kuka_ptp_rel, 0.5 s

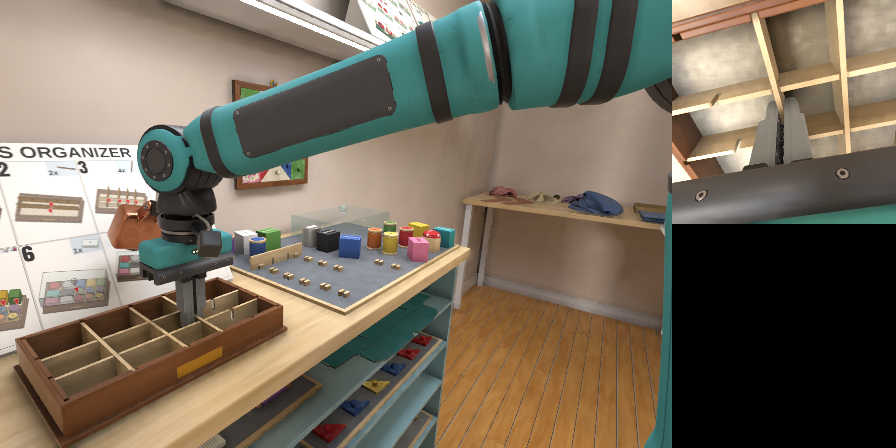R joints 3 4 104 0 72 19, 683 -32 883, 0 0 -100, 37 93 0, 3. Camera 365 355 1136, 27 -94 -22, -96 -28 4

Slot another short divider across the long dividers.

PTP_REL {A1 0.06, A2 0.20, A3 0.10, A4 0.03, A5 -0.13, A6 -0.10}
GRIP(0.2)
